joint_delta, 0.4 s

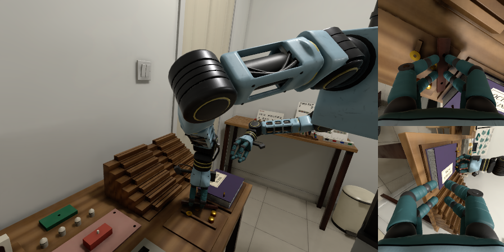R joints 33 24 -59 71 107 -63 -93, 406 32 89, -25 85 -47, -13 45 88, 12, tips 18 -14 131, 19 14 131, -19 14 131, -19 -14 131. L joints 45 75 -92 115 -127 58 13, 306 333 23, -1 5 -100, 78 -63 -4, 9, tips 18 15 129, 19 -11 128, -19 -13 128, -19 13 129. Torso joints 812. Base. Camera -101 684 454, 78 -56 -28, -56 -83 8

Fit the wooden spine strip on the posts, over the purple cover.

R500501500502500501501501t500500500i500500500m500500500r500500500 L507515506525504516503491t500496498i500503499m500505499r500494497 B500500500
